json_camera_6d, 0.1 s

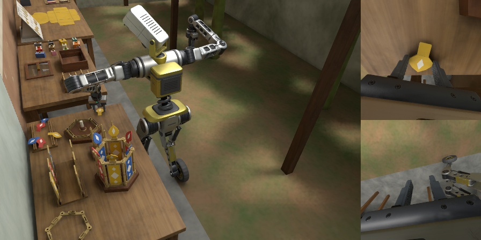R 83 -573 2190, -5 77 63, 42 59 -69, 39. L -558 -68 1958, -6 65 75, -99 6 -14, 53. Base. Camera 1233, 5 -77 -63
{"right": {"position": [0.083, -0.573, 2.190], "rotation": [0.905, -0.230, 0.358, 0.422, 0.590, -0.688], "gripper": 0.039}, "left": {"position": [-0.558, -0.068, 1.958], "rotation": [0.138, 0.754, -0.642, -0.988, 0.063, -0.138], "gripper": 0.053}, "base": [0.000, 0.000, 0.000]}

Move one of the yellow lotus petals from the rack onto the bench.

{"right": {"position": [0.082, -0.573, 2.190], "rotation": [0.905, -0.230, 0.358, 0.422, 0.590, -0.688], "gripper": 0.039}, "left": {"position": [-0.558, -0.066, 1.960], "rotation": [0.138, 0.754, -0.642, -0.988, 0.063, -0.138], "gripper": 0.048}, "base": [0.000, 0.000, 0.000]}
